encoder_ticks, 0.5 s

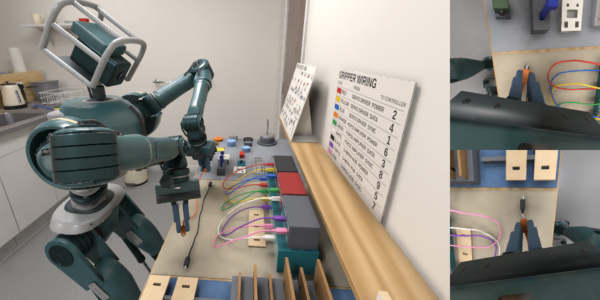R joints 116 46 -118 137 -92 90 -17, 328 -225 78, 13 -33 -93, -97 -25 -5, 11. L joints 124 24 -122 130 -82 75 -10, 332 136 78, 14 27 -95, 96 -28 6, 11. Torso joints 357. Base. Camera 492 -765 506, -9 93 -36, 100 9 -1
3370,2572,710,3608,996,3078,1854,11,3462,2321,660,3529,1120,2903,1931,11,357,0,0,2048

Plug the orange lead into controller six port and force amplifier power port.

3382,2590,744,3569,945,3024,1614,0,3457,2319,691,3460,1054,2855,1689,0,358,0,0,2048
